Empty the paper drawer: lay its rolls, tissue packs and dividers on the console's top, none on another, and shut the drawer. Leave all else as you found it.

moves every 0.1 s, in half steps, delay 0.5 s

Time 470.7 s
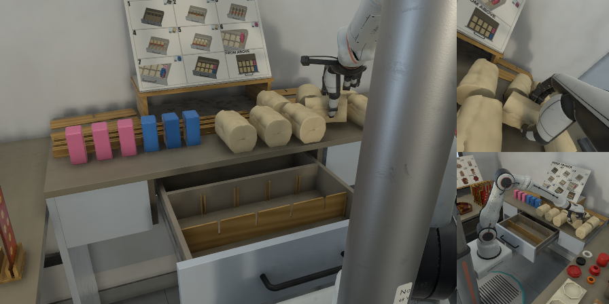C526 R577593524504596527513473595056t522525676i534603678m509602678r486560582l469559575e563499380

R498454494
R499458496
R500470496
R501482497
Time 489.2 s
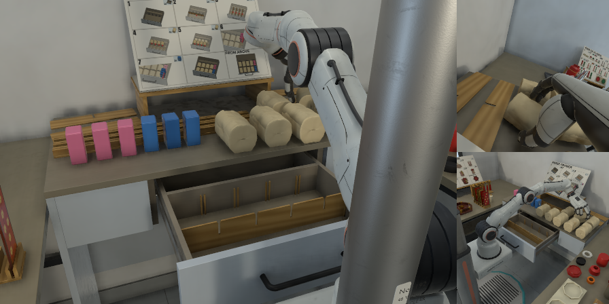C526 R567596550515596523598482510092t521510677i534623678m509623678r486557594l470555584e544538425

Rm500499500
Rt500505500i500494500m500494500
R503498497500502500500t500511500i500489500m500488500
Rt500511500i500488500m500488500
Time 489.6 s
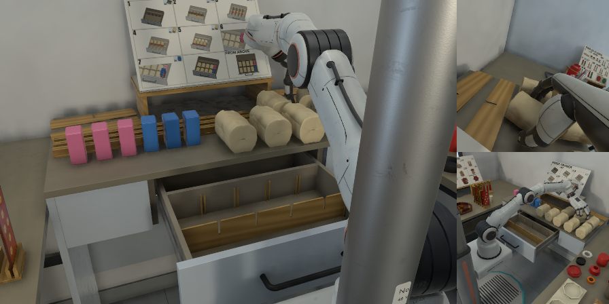C526 R567597551515596523598482509092t521510677i534623678m509623678r486557594l470555584e544539425

Rt500510500i500488500m500488500
Rt500510500i500495500m500494500
Ri500494500m500495500
Rt500502499i500497499m500497499r500500499
Rt501505499i499493499m500495499r500500496l501501497
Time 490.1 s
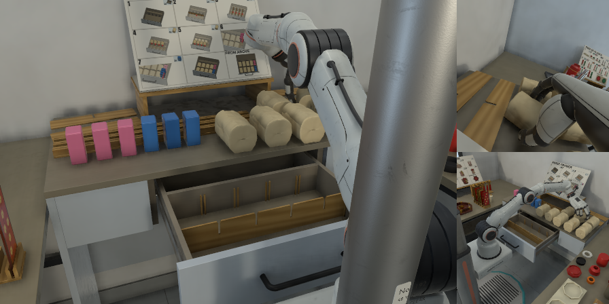C526 R567597550515596523598482509080t521515677i534617678m509617678r486557594l470555584e544539425

Rm500495499l501501496
Rr500500496
Rt500506500i500496500r500500496l500501497
Ri500496500m500497500r500500496l500501497
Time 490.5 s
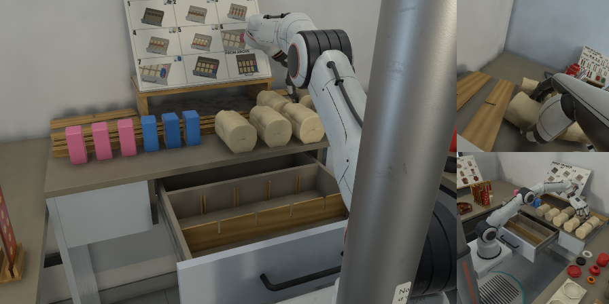C526 R567597550515596523598482509063t521523677i534609678m509607678r486557594l470555584e544539425

Rt500507499r500501496l500501497
R499496498500498500500i500495499m500496499r500501496l500501497
R499492496500496500500t501507499l500501497
R500486494501496502500r499501498
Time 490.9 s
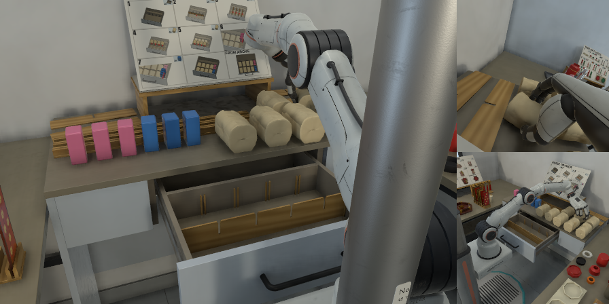C526 R567597550515596523598482509060t521523677i533605678m509603678r486557590l470556581e544539426

R502484493501494502500i499496500r499502498
R501486491500490500500
R499492487500482500500m499497500
R499496487502476499500i500496499
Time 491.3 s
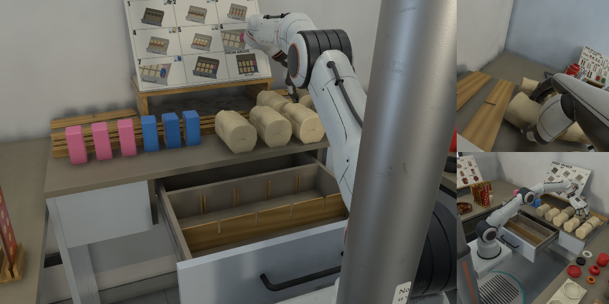C526 R567597550515596523598482509057t521525677i534604678m509602678r486558585l469558577e544539425

R499496487502476499500
R499496487501476502500t501505500r500500501l501499501
R501496487501476502500t501504500i500498500r500499502l501499502
R500498489501482502500m500499500r500499504l501499503
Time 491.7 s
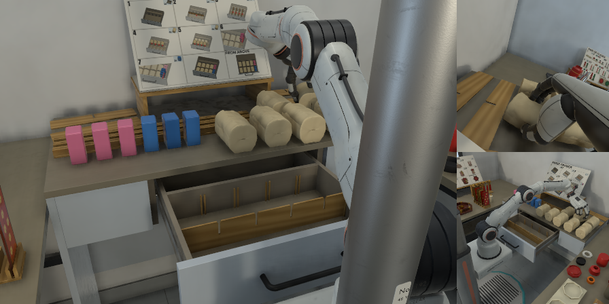C526 R567595549513596524597483514056t521525676i534603678m509601678r485560582l469559575e545533422

R500502494500490500500t500504500r500499504l501499503
R501506497500496500500r500499504l501499503
R501506497500498500500r500499503l500499503
R500504496500498500500r500500503
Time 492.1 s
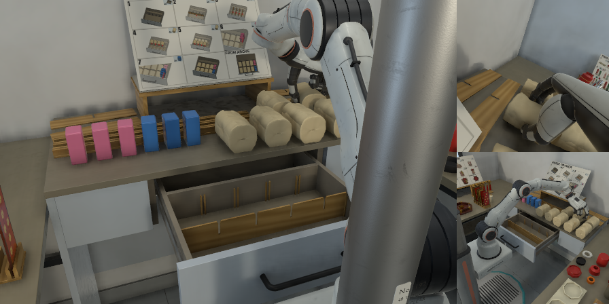C526 R566595547509596526593482532055t521524677i534602678m509600678r485560582l469558575e547522414

R500506496l500500502
R500506496501498502500t501504500r500500502
Rl501500501
hold
